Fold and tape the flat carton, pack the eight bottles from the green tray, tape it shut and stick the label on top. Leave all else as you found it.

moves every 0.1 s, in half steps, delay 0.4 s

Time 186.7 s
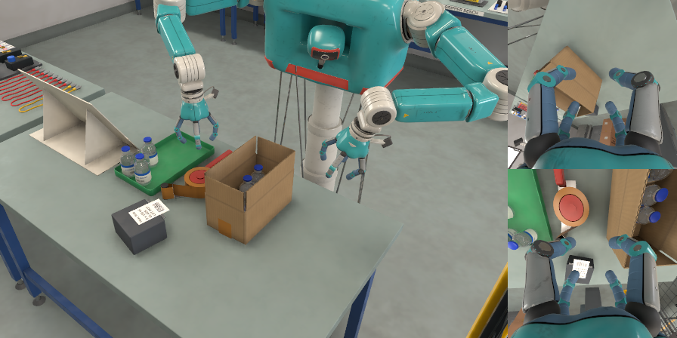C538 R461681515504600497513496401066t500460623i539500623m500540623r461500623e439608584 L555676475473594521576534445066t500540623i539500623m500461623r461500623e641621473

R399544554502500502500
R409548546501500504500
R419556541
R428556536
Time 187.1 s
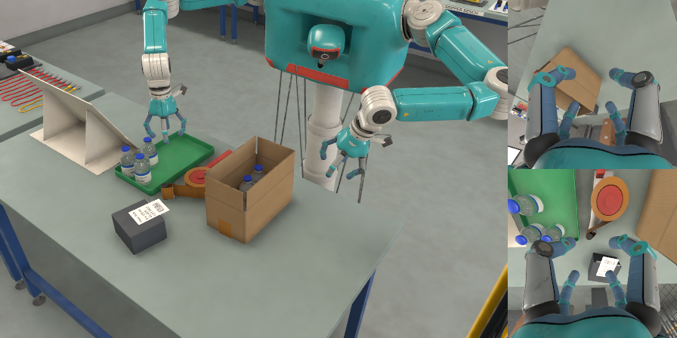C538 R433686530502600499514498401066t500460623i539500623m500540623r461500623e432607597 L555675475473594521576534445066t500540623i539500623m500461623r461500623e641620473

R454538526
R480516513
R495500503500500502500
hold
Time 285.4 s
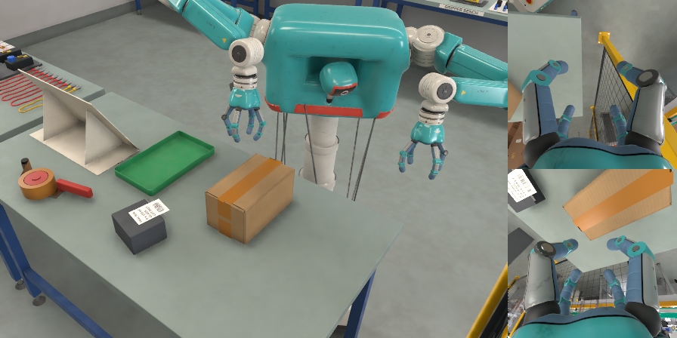C538 R494665498497597474591492459058t500464623i536500623m500536623r464500623e446588558 L613682484497597474598508517091t500552624i552500624m500448623r449500623e684641513

R500498502 B490482413
B490480417
B490478420
B491475425
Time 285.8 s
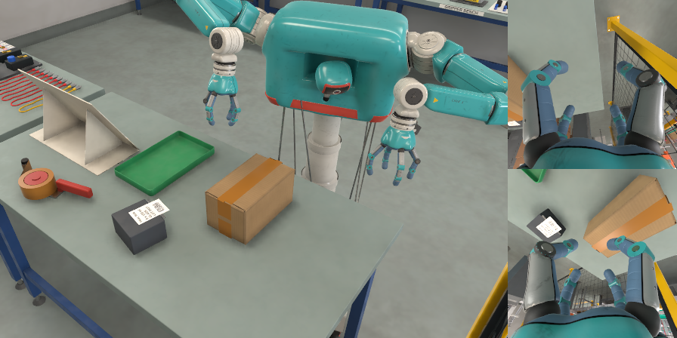C538 R476665520490597476578492438058t500464623i536500623m500536623r464500623e444588586 L588682477491597476599508493091t500552624i552500624m500448623r449500623e667641490

B491473433
R498498500 B492471445
L504498501 B492469452
R502496500 B494467462
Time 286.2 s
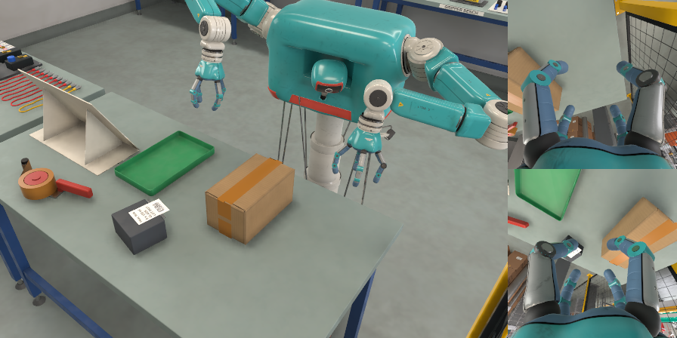C538 R466665540486597478565492425058t500464623i536500623m500536623r464500623e449588614 L568682476486597478596508474091t500552624i552500624m500448623r449500623e645641472

B496466468
hold
R500500498 L500498500
hold
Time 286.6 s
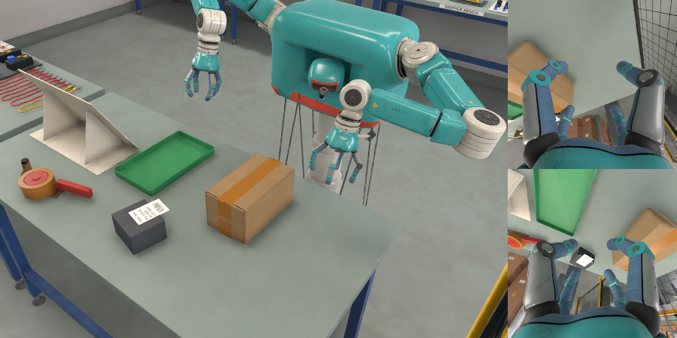C538 R461665555483597480554492416058t500464623i536500623m500536623r464500623e455588632 L553682477483597480592508460091t500552624i552500624m500448623r449500623e629641462

L506496503
hold
L500498500
hold
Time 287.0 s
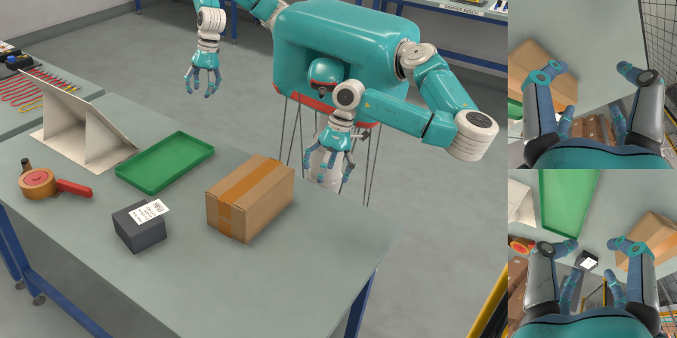C538 R461665560482597481550492414058t500464623i536500623m500536623r464500623e458588637 L549683479483597481590508456091t500552624i552500624m500448623r449500623e624641460

hold
hold
hold
B500500500
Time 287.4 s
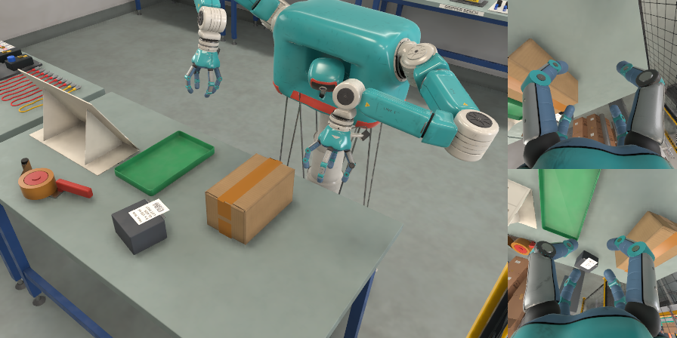C538 R461665561482597481549492413058t500464623i536500623m500536623r464500623e459588638 L549683479482597481589508456091t500552624i552500624m500448623r449500623e624641460

R500496502
R496492512500500502500
R487488504499494506500 L508498501500498500500
R475486505499492508500e506492513 L508500497
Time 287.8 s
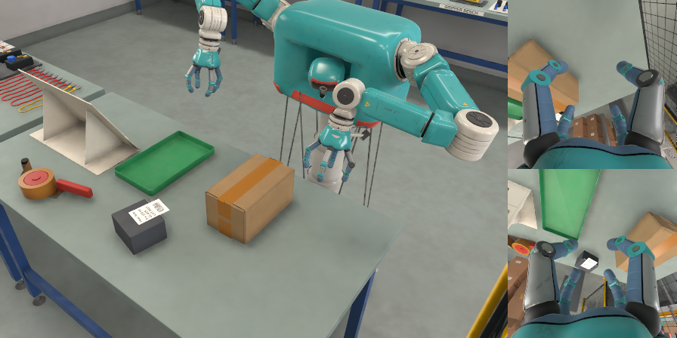C538 R461665561482597481549492413058t500464623i536500623m500536623r464500623e459588638 L549682479482597481589508456091t500552624i552500624m500448623r449500623e623641460

R469480518499494508500e509488525 L506496501
R463474531497494510500e509490538 L499494506
R456472538498492512500e507494548 L495496503
R450472539498490514500e509496554 L496498499500502500500
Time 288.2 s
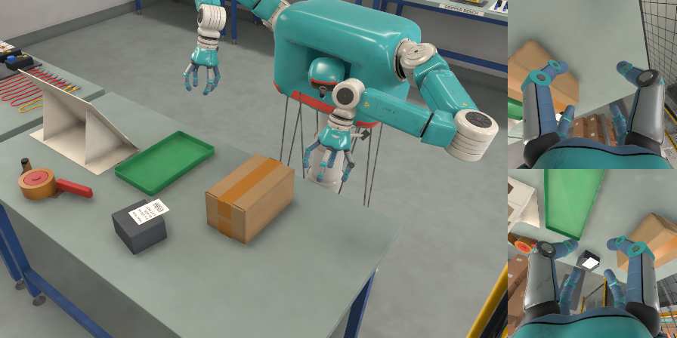C538 R460664563480596481550493414058t500464623i536500623m500536623r464500623e460588640 L549683479482597481589508455091t500552624i552500624m500448623r449500623e623640460

R447470543498490514500e510500558 L498498500
R451470548498488514500e512504560
R453474550498484514500e511510562
R455478550498480514500e509518566
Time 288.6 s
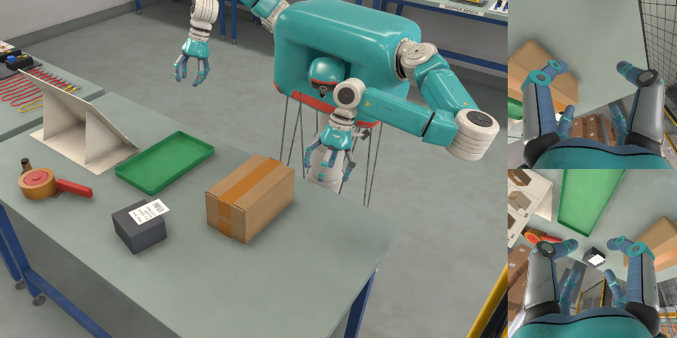C538 R450659568474594478557496418058t500464623i536500623m500536623r464500623e461586647 L549682479482597481589508456091t500552624i552500624m500448623r449500623e624640460

R459484547496480514500e507526566
R464490543496478512500e503536563
R470498538497474510500e500546559
R480508529497470510500e497552552
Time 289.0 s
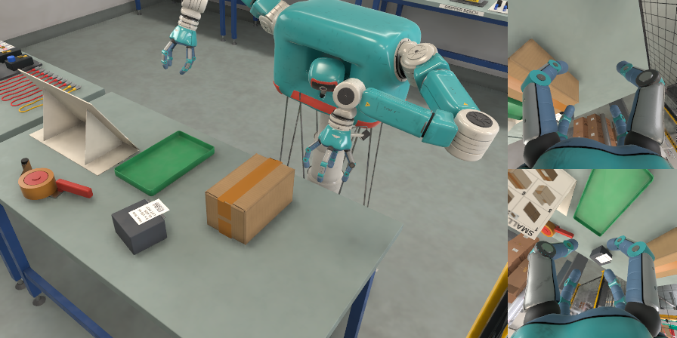C538 R438653578467590473566501425058t500464623i536500623m500536623r464500623e463587661 L549682479482597481589508455091t500552624i552500624m500448623r449500623e624641460

R488516516497466510500e492556543
R497522504495460507500e487568535
R507528491495456509500e480572525
R516530476494454511500e476572513
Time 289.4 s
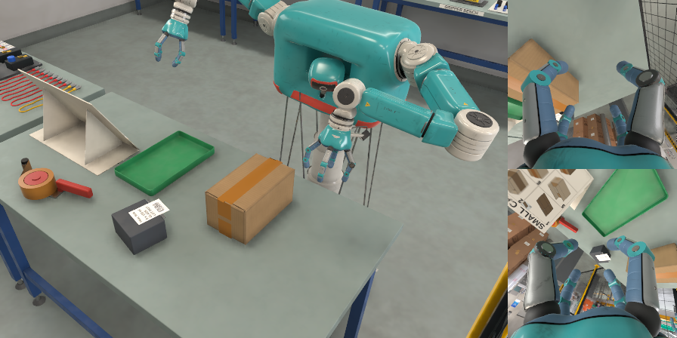C538 R431652586466587465577504436058t500464623i536500623m500536623r464500623e464595675 L549682479482597481589508455091t500552624i552500624m500448623r449500623e624641460

R525530463494450511500
R537530451492448511500e469570488
R547528442492446513500e467568477
R555524437492444515500e465562461
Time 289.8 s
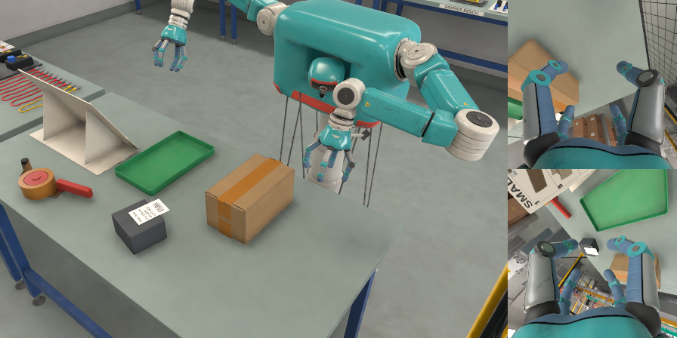C538 R431658586473583451593509465058t500464623i536500623m500536623r464500623e461610683 L549682479482597481589508455091t500552624i552500624m500448623r449500623e624640460

R564520432492442517500e466552455
R568514431491442519500e465544449
R572510435491444519500e469536445
R575506442491448519500e474528444
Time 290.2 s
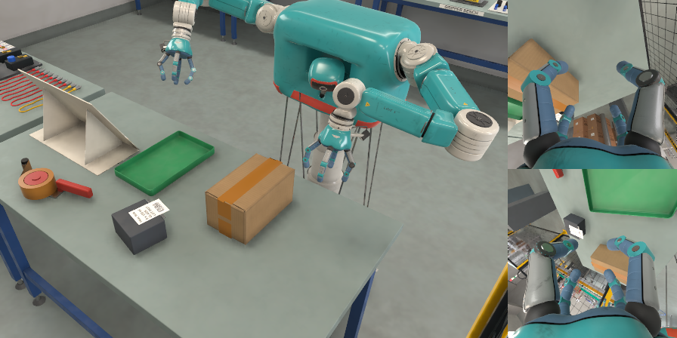C538 R440665574488578439598518503058t500464623i536500623m500536623r464500623e454625680 L549682479482597481589508455091t500552624i552500624m500448623r449500623e624641460

R576504446491450519500e476524444
R571502453491452519500e480516443
R566502461491456519500e483508447
R559500468494462517500e487504450
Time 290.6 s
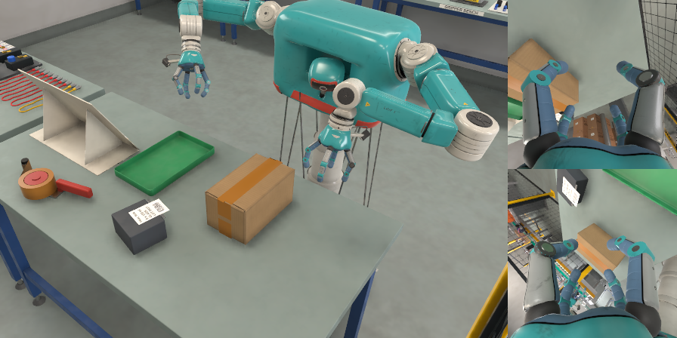C538 R455668559506574433585532542058t500464623i536500623m500536623r464500623e447635669 L549682479482597481589508455091t500552624i552500624m500448623r449500623e624640460

R554500475494468515500e490504454
R545500482494474511500e493500463
R534500489497480510500e493496475
R525498491497484508500
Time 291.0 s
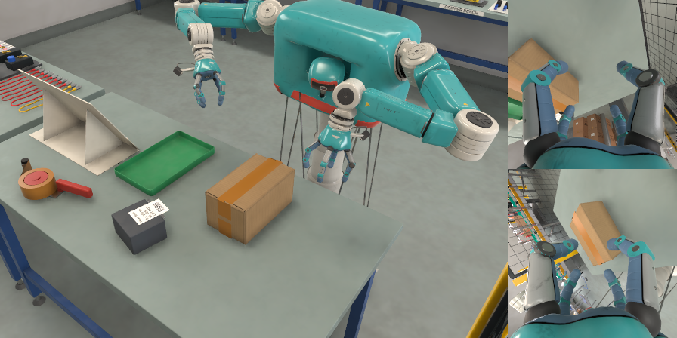C538 R471669549519571432560546565058t500464623i536500623m500536623r464500623e442639657 L549682479482597481589508455091t500552624i552500624m500448623r449500623e624640460

R515498496
R506498501500496500500
hold
R500496500500500500500
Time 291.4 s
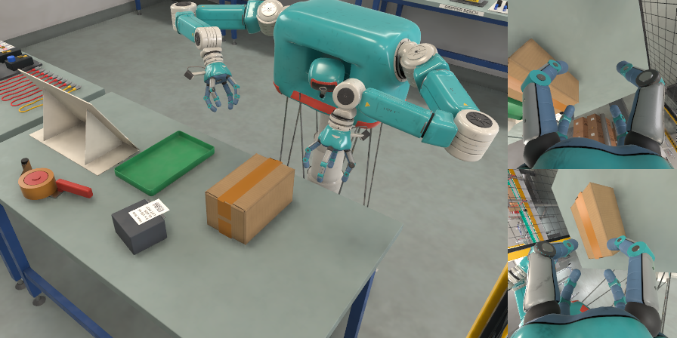C538 R480670545525571434542553573058t500464623i536500623m500536623r464500623e440639648 L549682479482597481589508455091t500552624i552500624m500448623r449500623e624641460

hold
R498500498499502504500t500503500i497500500m500497500r504500500 L496498501500504500500t500498500i498500500m500503500r503500500
R474520470492504529500t500511500i489500500m500489500r512500500 L452496509508534497500t500496500i496500500m500504500r504500500
R444544438484506556500t500511500i489500500m500488500 L400496518517568496500m500504500r504500500
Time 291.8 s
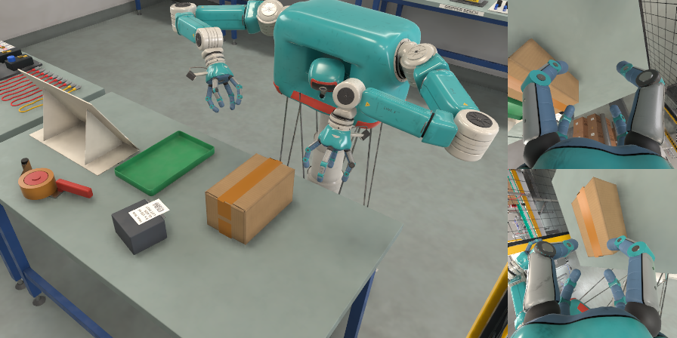C538 R481670545526571435539554575058t500464623i536500623m500536623r464500623e440639647 L549682479482597481589508455091t500552624i552500624m500448623r449500623e624641460

R429556419484508570500t500507498i489500497m500489497r512500496 L372496520520584501500t500497500i496500500m500504500r505500500
R427558417487510575500t500502500i498500500m500498500r503500500 L368496522522590505500i496500500m500504500r505500500
R429556417491512576500t500506498i492500497m500492497r509500497 L373496525520590513500t500498500i496500500m500505500r505500500
R429558419497512576500t500518492i476500489m500476488r524500488 L382494524520584519500t500497500i496500500m500505500r505500500
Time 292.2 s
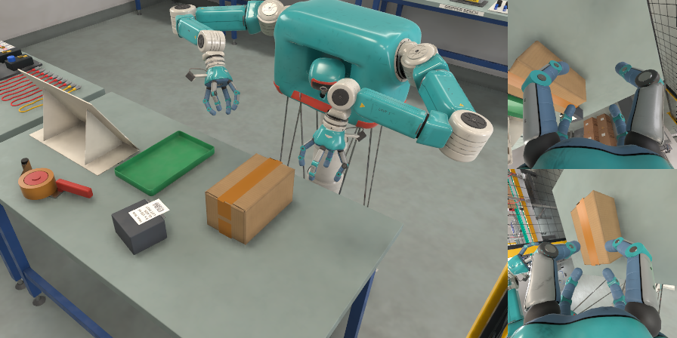C538 R478672542518572433535559573051t500468623i533500623m500533623r468500624e440640644 L545682480481597486584508446087t500550623i550500624m500450623r450500623e620641460

R430560422502514575500t500501500i499500500m500499500r502500500 L423496515512554514500t500496500i495500500m500505500r505500500
R432564422504516571500t500494503i507500504m500508504r491500504 Lt500495500i495500500m500505500r505500500
R448578436500514559500 Lt500495500i495500500m500505500r505500500
R462592454494510546500 L504496501500500502500t500495500i495500500m500505500r505500500
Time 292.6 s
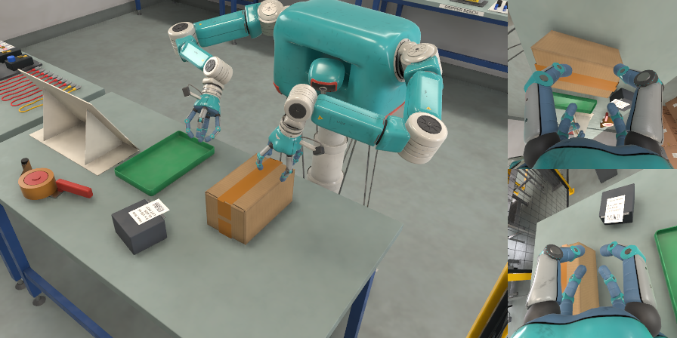C538 R459686522471562427498576565029t500479621i521500621m500521621r480500621e441651628 L513682486478596519526525407078t500547623i545500624m500455623r456500623e597645463

R471608474487506533500 Lt500495500i495500500m500505500r505500500
R480606483483504522500 Lt500495500i494500500m500506500r505500500
R491576493488500514500 Lt500494500i494500500m500506500r506500500
R500538500493500507500 Lt500494500i494500500m500506500r506500500
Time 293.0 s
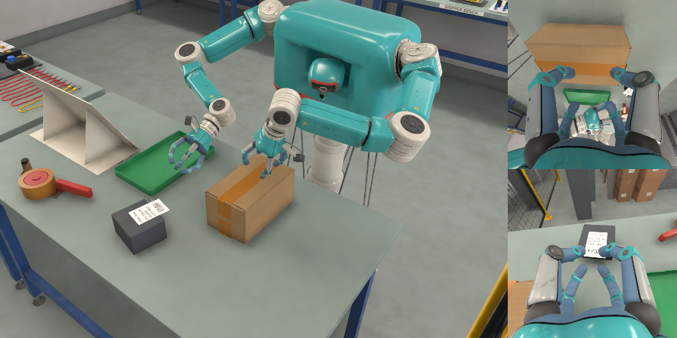C538 R445702506439541432470567567032t500477623i522500623m500522623r478500623e448662609 L507682487478594526510529405067t500541624i540500624m500461623r462500623e588646467

R500510502 Lt500494500i494500500m500506500r506500500
R500502502500500500500 Lt500494500i494500500m500506500r506500500
Lt500494500i494500500m500506500r506500500
Lt500494500i494500500m500506500r506500500
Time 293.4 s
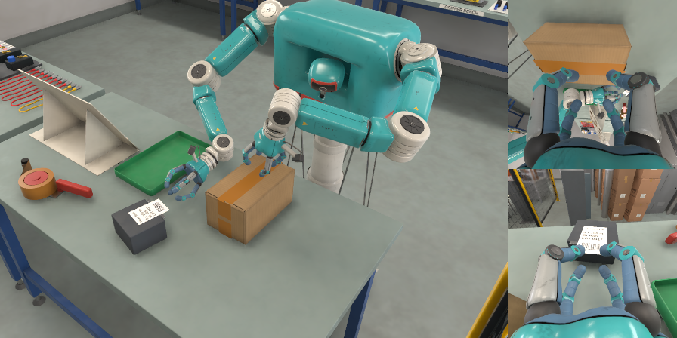C538 R441720502433524430461568562034t500476623i523500623m500524623r476500623e459676604 L506682487478594527510529405054t500534624i533500624m500467623r468500623e588646467

Lt500494500i494500500m500506500r506500500
Lt500494500i494500500m500506500r506500500
Lt500494500i494500500m500506500r506500500
R500496502 Lt500494500i494500500m500506500r506500500
